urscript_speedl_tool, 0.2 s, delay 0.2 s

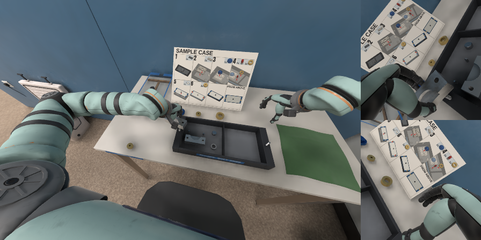R 337 375 304, 0 100 0, -9 0 100, 62, tips 13 2 105, 18 76 105, 4 76 105. L -29 429 317, 0 100 -1, -51 -1 -86, 32, tips 13 -16 105, 18 -60 106, 3 -61 106. Base. Head 14 49. Camera 1399, -2 81 59, 100 2 0

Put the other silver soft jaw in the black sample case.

speedl(in_tool([-0.002, -0.001, 0.000, 0.00, 0.00, 0.00]), a=5) # right
rq_move(59) # right
set_thumb([0.000, 0.000, 0.000]) # right
set_index([0.000, 0.000, 0.000]) # right
set_middle([0.000, 0.000, 0.000]) # right
speedl(in_tool([0.121, -0.049, 0.049, -0.01, 0.04, -0.42]), a=5) # left
rq_move(201) # left
set_thumb([0.000, 0.000, 0.000]) # left
set_index([0.000, 0.000, 0.000]) # left
set_middle([0.000, 0.000, 0.000]) # left
set_base([0.000, 0.000, 0.00])
set_head([0.00, 0.00])
